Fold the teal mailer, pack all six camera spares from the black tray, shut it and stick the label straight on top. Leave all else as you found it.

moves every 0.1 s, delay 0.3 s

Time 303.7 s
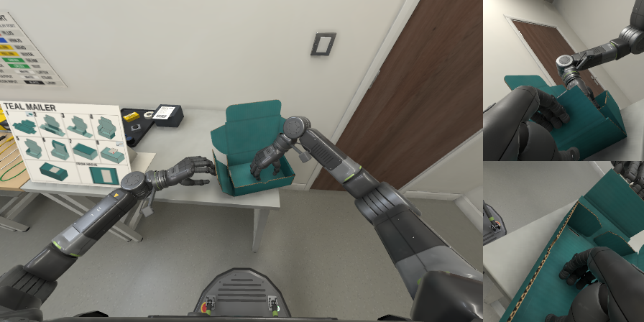C548 R526627347511599504404511476051t515514625i521581625m504580626r487580621l473582609e589592298 L474613335576559526444581481035t515478624i521428625m504428625r488427622l472425609e387605254

Ri500509501m499500500 L516496505500502498500
Rm499500500 L515498505500503499500i500498500e512506510
Rm500499500 L514499504
Ri500508500m501500500 L514499504500502501500
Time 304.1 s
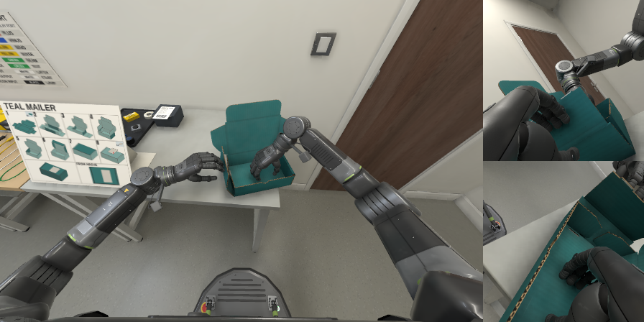C548 R526627347511599504404511476051t515514625i521581625m504579626r487580621l473582609e589592298 L481611337579556524446583484035t515478624i521429625m504428625r488427622l472425609e391608259

L513500504500502502500i500498501
L512500504499502503500i500498501
L511500504499501504500i500498501
Ri500507500 L509500503499500505500
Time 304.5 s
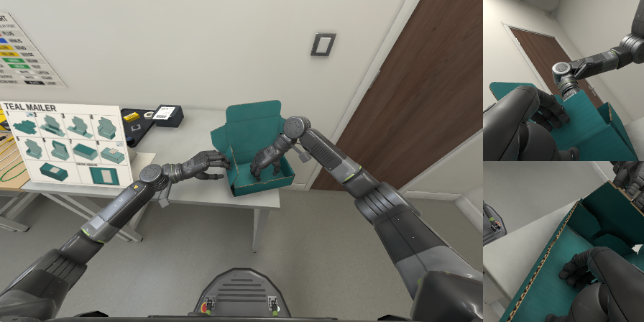C548 R526627347511599504404511476051t515514625i521581626m504579626r487580621l473582609e589592298 L486611338580556522446583485035t515478624i521428625m504428625r488427622l472425609e395609264

L508501502498500507500
L507502502497500510500i500499500
L507502502497500513500
Ri500507500 L507503502497500514500
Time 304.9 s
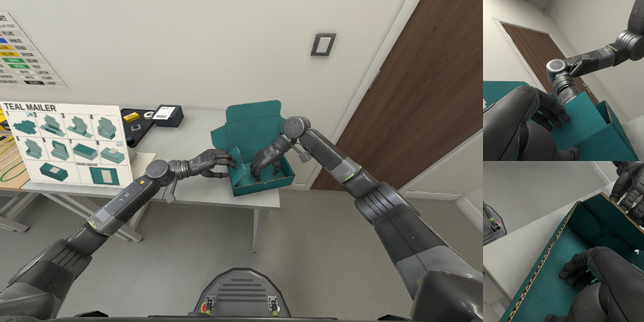C548 R526627347511599504404511476051t515514625i521581626m504579626r487580621l473582609e589592298 L490611339577560520442580485036t515478624i521427626m504428625r488427622l472425609e395607267

Rm500501500 L506503502497500514500
L505503501496500514500i500500499
Ri500506501 L504504501496500514500i500501499
L504504501497500512500i500501500
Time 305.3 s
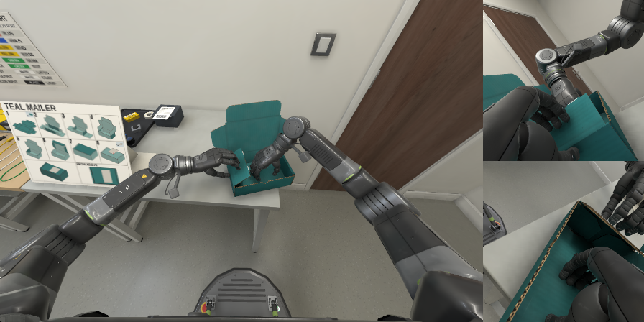C548 R526627347511599504404511476051t515514625i521580625m504579625r487580621l473582609e589592298 L492612340567572517430569482036t515478624i521427626m504428625r488427622l472425609e392599273

Rm499501500 L503503501498500510500m500500501
L502502501498500507500
Lt500501500
Ri500505501
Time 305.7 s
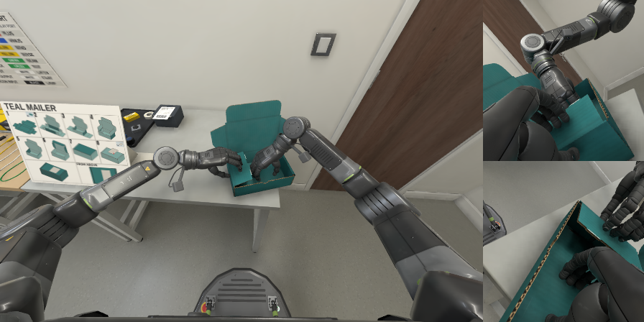C548 R526627347511599504404511476051t515514625i521580625m504579625r487580621l473582609e589592298 L493614340553584513419555479036t515478624i521427625m504427625r488427622l472425609e390590281

Rm501500500
Lt500499500
Ri501505500 L501500500500500501500
L502501501499500504500
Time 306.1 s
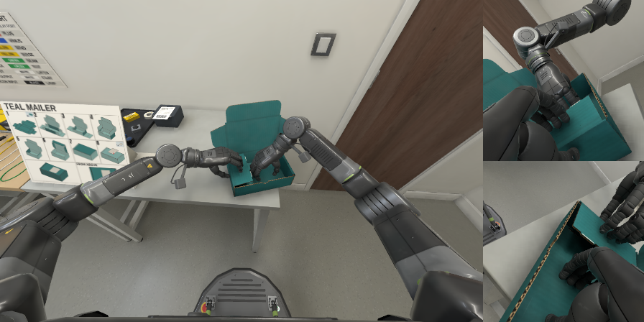C548 R526627347510599504403511476051t515514625i521580626m504580625r487580621l473582609e589592298 L493615340548587512416549478037t515479624i521427626m504427625r488427622l472425609e390588283

L503502501498500508500
L504503501497500511500m499501500
L504504501497500512500t500501500
Rm499499500 L504505501497500512500
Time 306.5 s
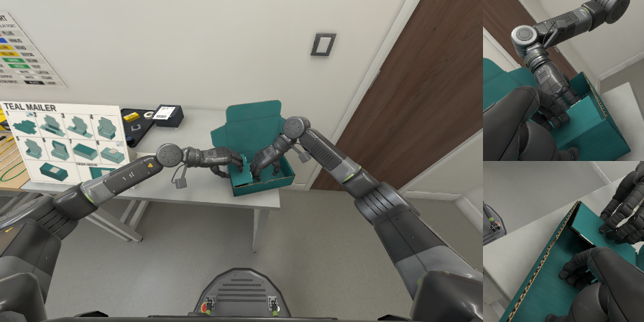C548 R526627347511599504403511476051t515514625i521580625m504580625r487580621l473582609e589592298 L493615340545589511414546478036t515478624i521427626m504427625r488427622l472425609e390587284

L504506501497500512500
Ri500504501 L504506501497500511500
L503506501497500511500
L503506501497500510500m501499501
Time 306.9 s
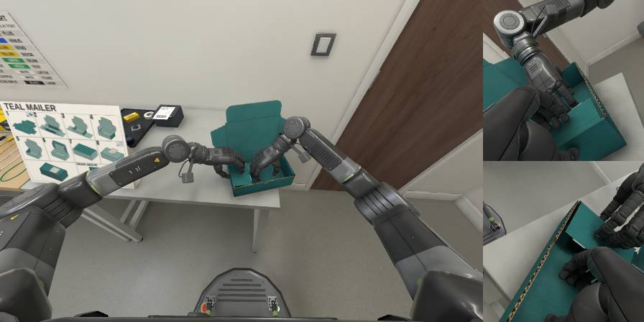C548 R526628347511599504403511476050t515514625i521580625m504579625r487580621l473582609e589592298 L494617341529596507407529476036t515479624i521427626m503428625r488427622l472425609e394582291

Rm501500500 L502506500498500509500t500499500
L502507500498500508500
L502507500498500507500
L502507500498500507500
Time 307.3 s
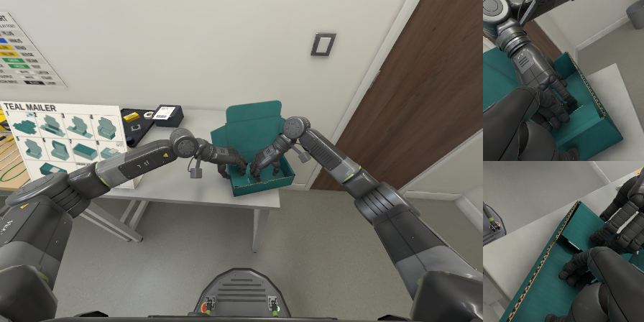C548 R525627347510599504403511476050t515514625i521580625m504579625r487580621l473582609e589592298 L494619341516599504404516475037t515479624i521427626m504427626r488427622l472425609e398579295

L501508500498500506500m500501500
L501508500499500505500
Ri500503500 L501508500499500505500
L501507500499500504500
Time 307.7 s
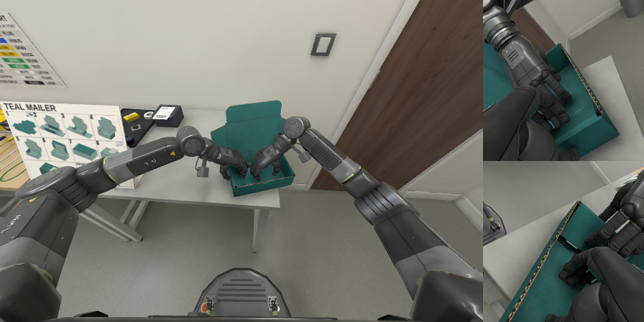C548 R525627347510599504403511476050t515514625i521580625m504579625r487580621l473582609e589592298 L494621341506600501403507475037t515479624i521427626m504427626r488427622l472425609e401578298

L501505500499500503500t501498500m500501499
Li500501499m500502499
Ri499503501
Rm499501500 Lt500498500
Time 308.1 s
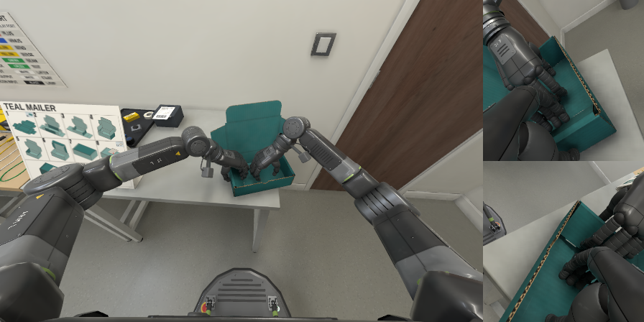C548 R525628347510599504403511476050t515514625i521580625m504579625r487580621l473582609e589592298 L494624341501600500403501475037t515479624i521427626m504427625r488427622l472425609e403578299

hold
Li500501500
Ri500503501 L500501499t500495499m500501500r500505500l500505500
Lt501491499i500503500m500502500
Lt501487498i500505500m500503500
L500500500499500501500t501489498r500502499l500501500
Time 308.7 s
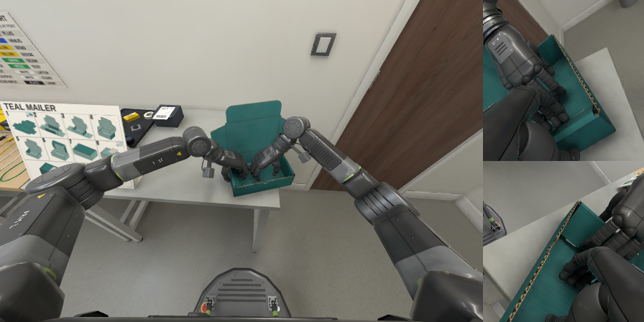C548 R525628347510599504404511476050t515514625i521580625m503580625r487580621l473582609e589592298 L494624341501600500403501475037t515479625i521427625m504427625r488428622l472426609e403578299

L500500500t501488498i500505499m500504499r500503499l500502500
Li500505499m500505499
L501500500i500505499r500501500l500502500
L501500500r500501500
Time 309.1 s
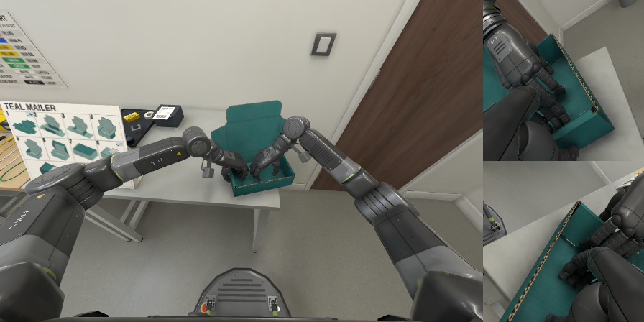C548 R526627347510599504404511476050t515514625i521579625m503580625r487580621l473582609e589592298 L494624341500600499403500475031t515475624i521430625m504429625r488431621l472430609e403578300

L500501500500500501500t501490498m500502500
hold
Lt501489497i500504499m500503499r500501500l500502500
L501501500t501490498
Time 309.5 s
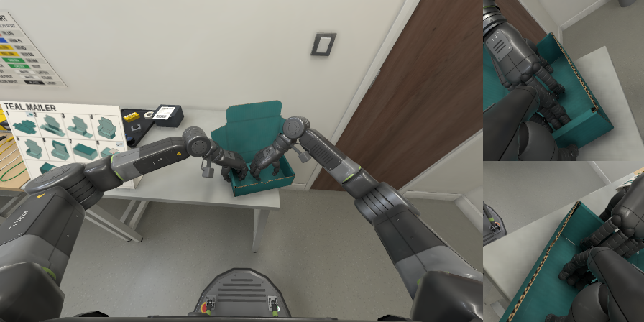C548 R526627347510599504404511476050t515514625i521579626m503580625r487580621l473582609e589592298 L494624341500600499403500475027t515474624i521432625m504432625r488433621l472432609e403578300

Lm500503499
L501501500500500501500r500501500
Ri501504500 L501501500
L501501500
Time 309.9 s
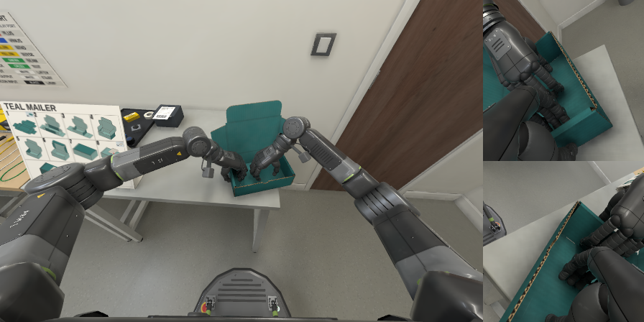C548 R526627347510599504404511476050t515514625i521579626m503580625r487580621l473582609e589592298 L493625341499600499403499475024t515472624i521433624m504433625r488433621l472434609e403578300

L500501500r500501500
Ri500504501
Rm501500501 L500501499500500501500i500504499m500503499l501501500
Lt501492498r500501500
